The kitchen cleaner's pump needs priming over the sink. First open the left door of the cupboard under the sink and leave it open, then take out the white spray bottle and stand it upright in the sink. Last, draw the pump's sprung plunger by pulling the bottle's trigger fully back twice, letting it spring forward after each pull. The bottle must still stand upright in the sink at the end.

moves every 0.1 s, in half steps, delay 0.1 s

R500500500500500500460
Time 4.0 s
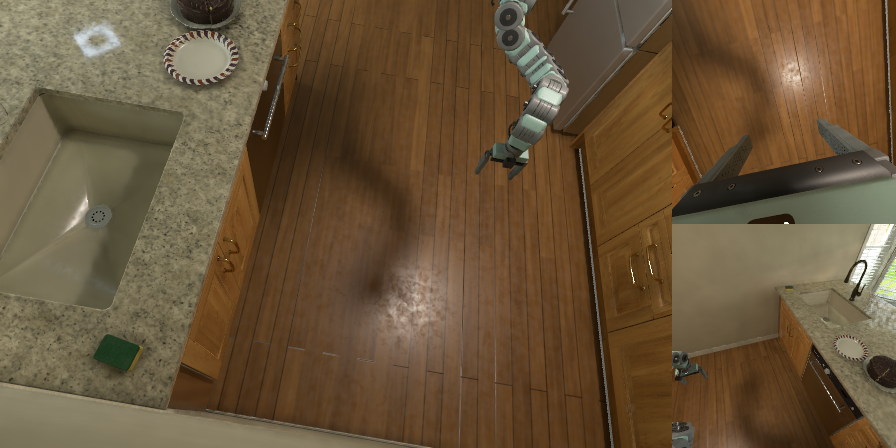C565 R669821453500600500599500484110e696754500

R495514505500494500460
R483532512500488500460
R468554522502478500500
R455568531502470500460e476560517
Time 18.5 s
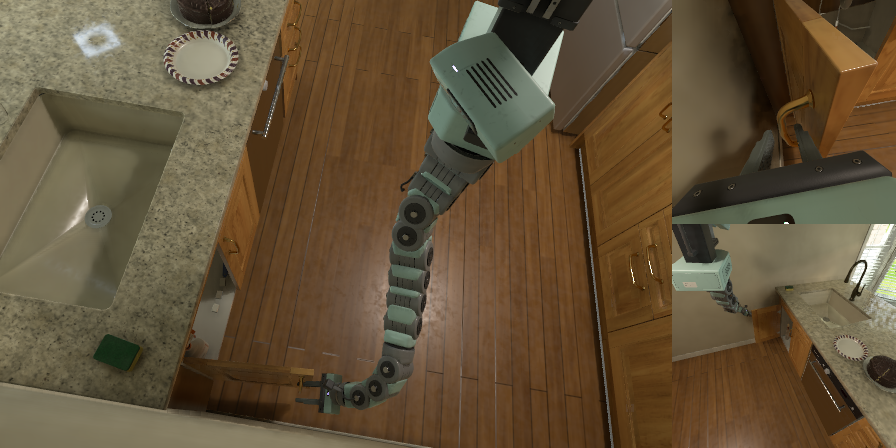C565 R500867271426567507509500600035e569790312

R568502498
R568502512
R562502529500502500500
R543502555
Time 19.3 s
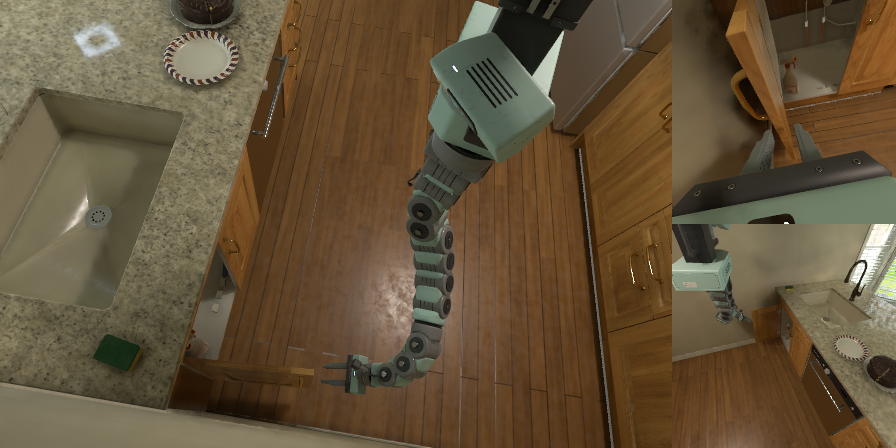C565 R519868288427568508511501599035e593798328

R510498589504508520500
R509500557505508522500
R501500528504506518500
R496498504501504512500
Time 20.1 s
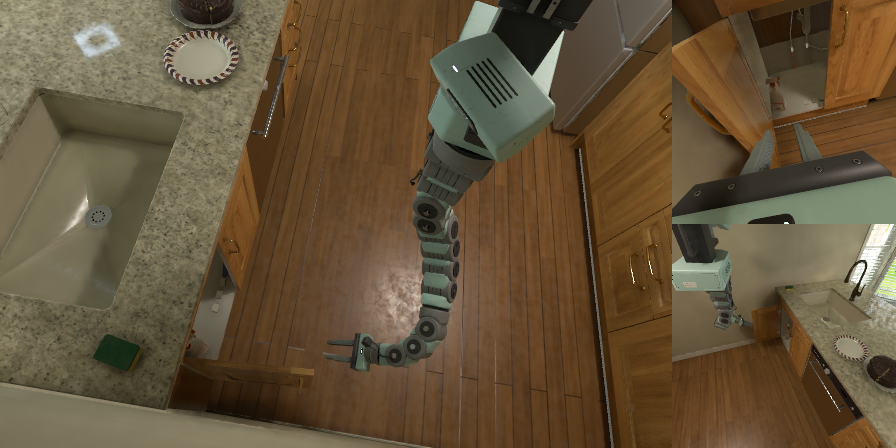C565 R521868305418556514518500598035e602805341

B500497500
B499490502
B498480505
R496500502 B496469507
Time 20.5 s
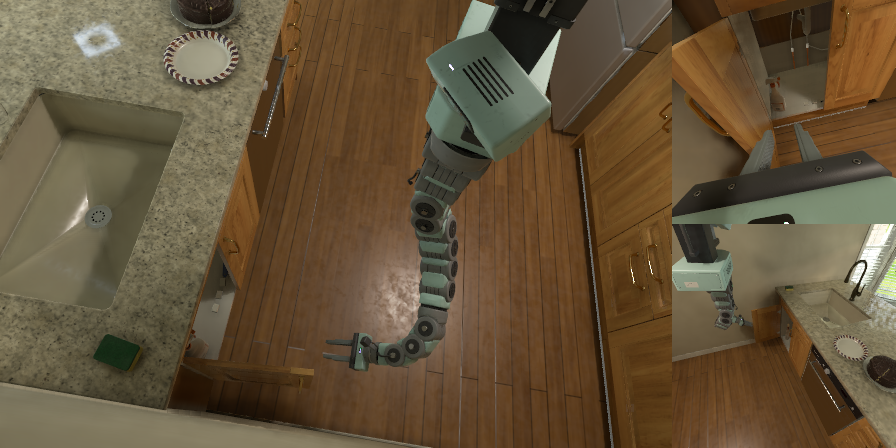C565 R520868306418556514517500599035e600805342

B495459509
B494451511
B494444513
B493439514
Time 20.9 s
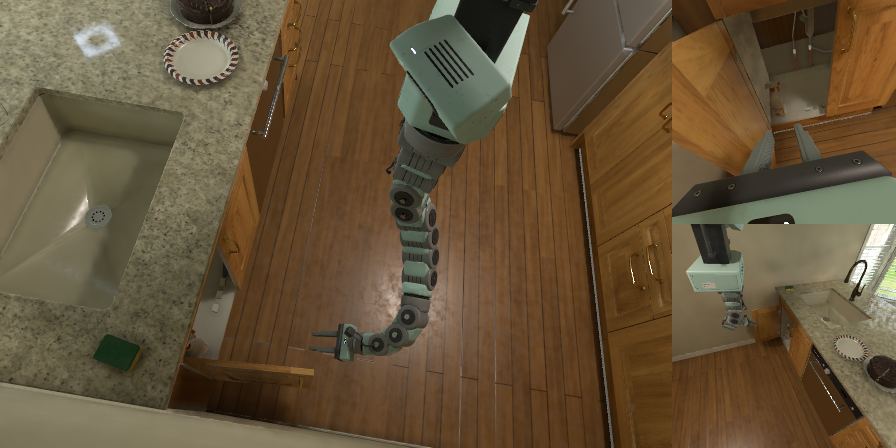C565 R506868313418556512514500599035e588805350

B493436514
B493434514
B493434515
B493437515
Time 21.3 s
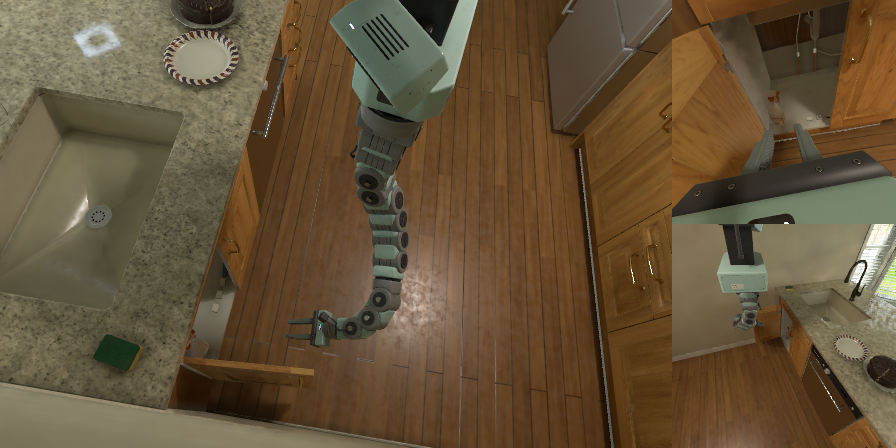C565 R485868323417556508510500600035e566805363

B493441514
B494446512
B495453510
B496462508
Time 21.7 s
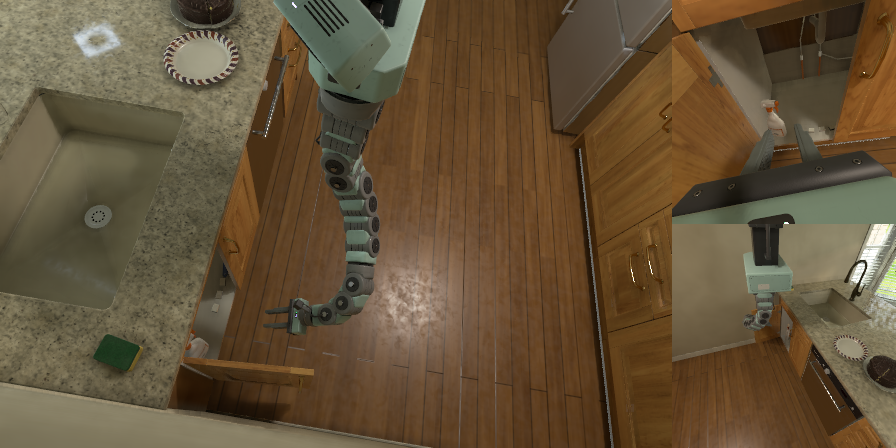C565 R467868331417556505506500600035e545805375

B497472507
B498482504
B499492502
hold
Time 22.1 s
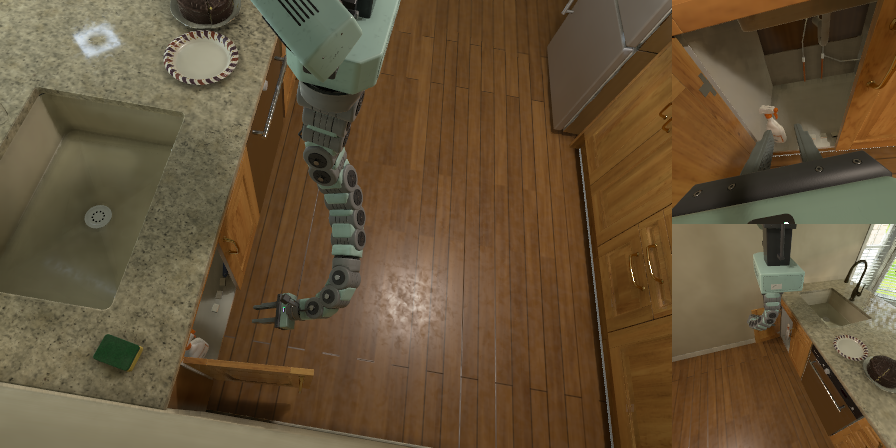C565 R458868334417556504504500600035e534805380

hold
hold
hold
hold
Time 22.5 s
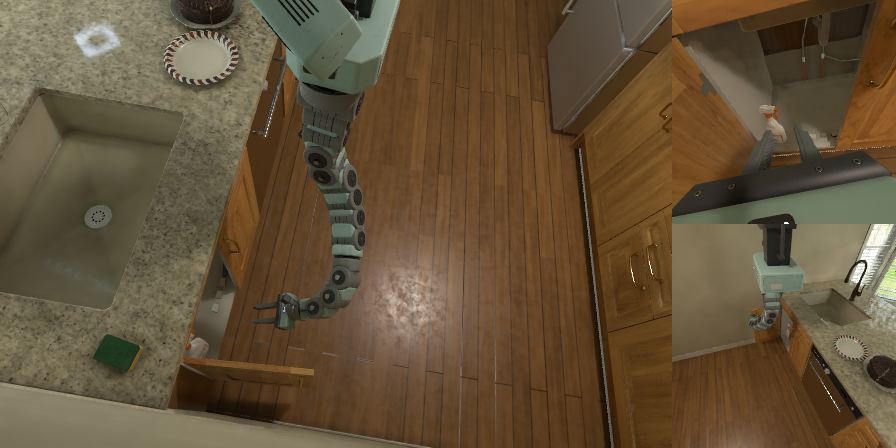C565 R459868333417556503504500600035e534805380

hold
R500504500
R500512500e500512500
R500522500e500524500
R500532500e502534502
R500540500e500540500
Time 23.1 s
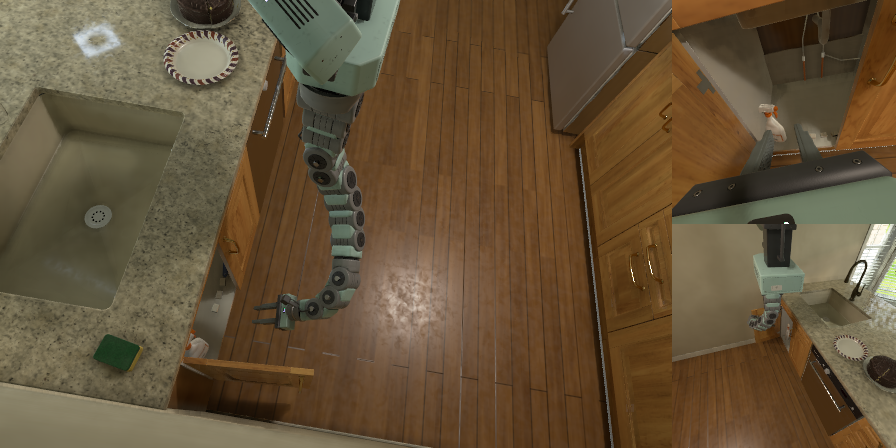C565 R459871334417556504504500600035e534808380

R500548500e498544498
R500552500e496546498
R500548500e498544500
R498542500e500542500
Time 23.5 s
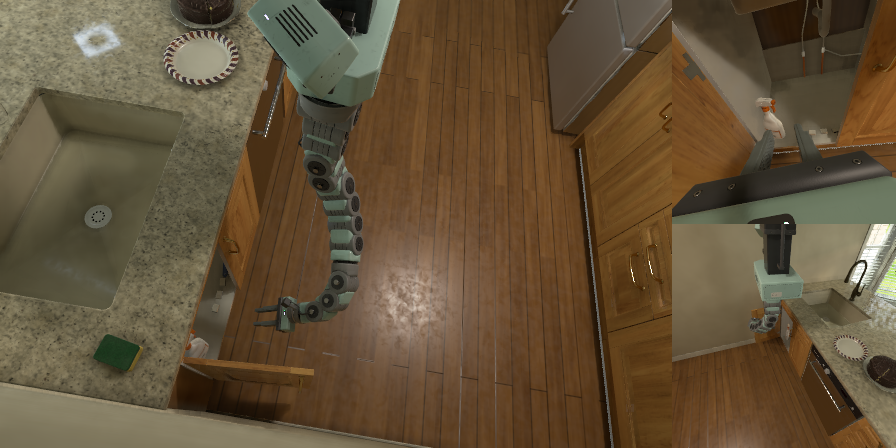C565 R459881334417556504504500600035e533817380

R498542500e500542500
R500542500e500544500
R502544500e500544502
R500542500e500542502
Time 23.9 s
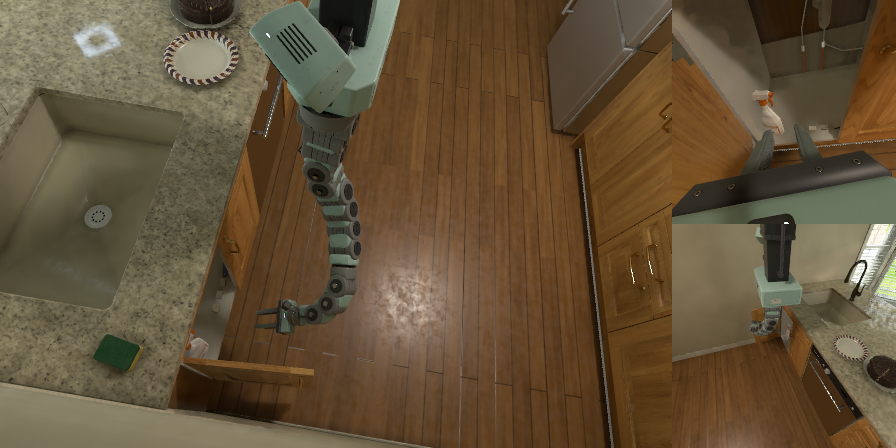C565 R459890333417556504504500600035e533826380

R498542500e500542500
R500542500e502542500
R500544500e500544500
R500544500e500544500
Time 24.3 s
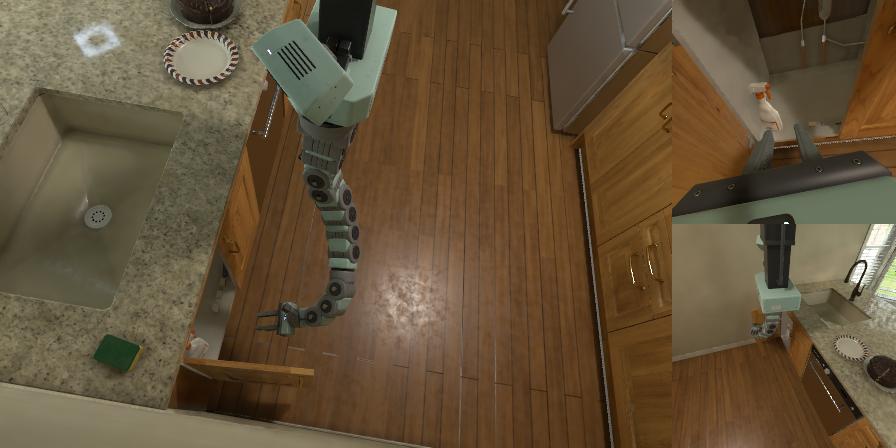C565 R459899334417556504504500600035e533835380

R500542500e500544502
R500542500e500542502
R500540500e502540500
R500544500e500542500
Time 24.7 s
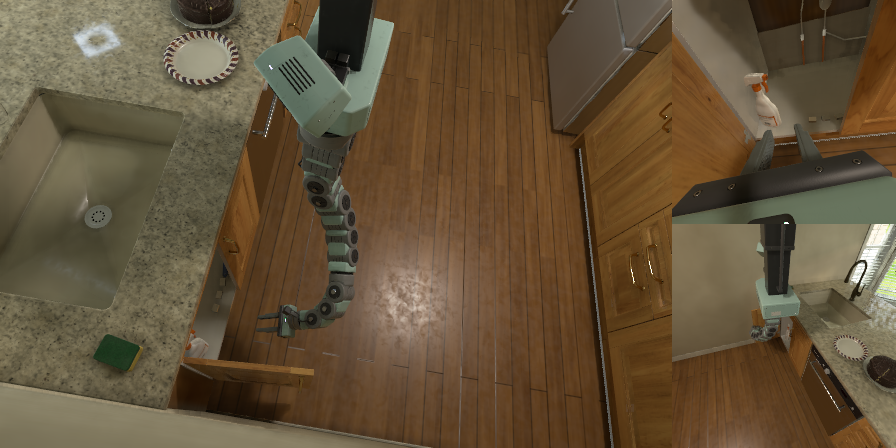C565 R459908334417556503504500600035e533844380

R500544500e500544500
R500544500e500544500
R500542500e500544500
R500542500e500544500
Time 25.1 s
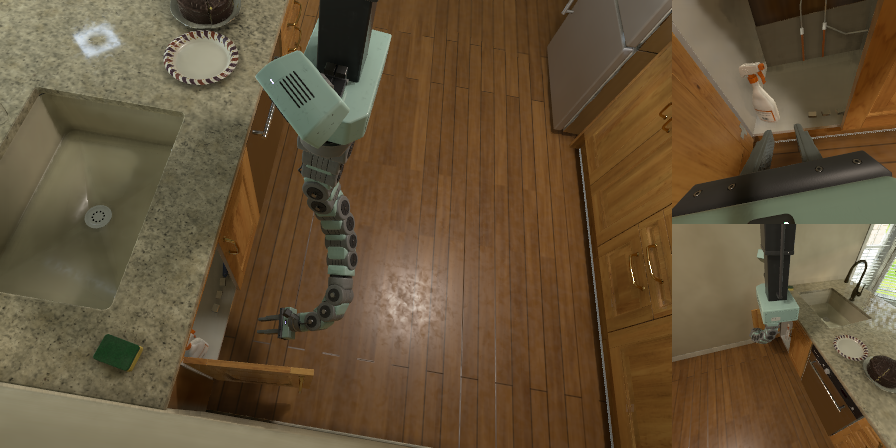C565 R459917334417556504504500600035e533853380

R500542500e500544500
R500542500e500542500
R500536500e502540502
R500528500e506536503
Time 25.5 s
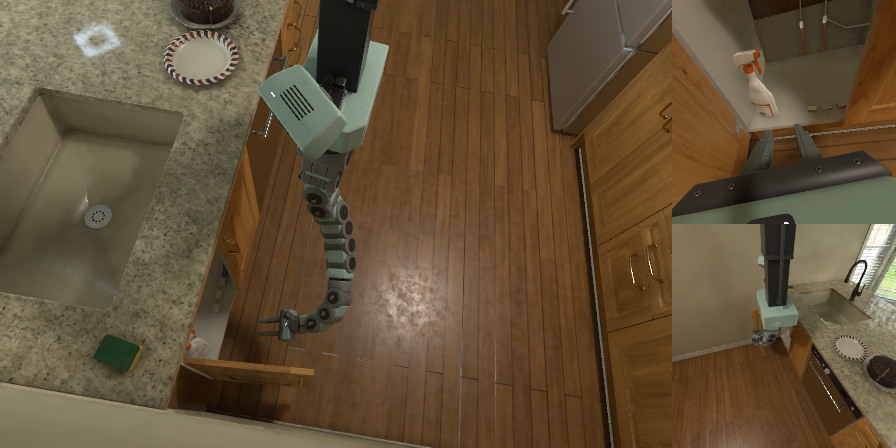C565 R459926334417556504504500600035e533862380

R500518500e504524502
hold
hold
hold
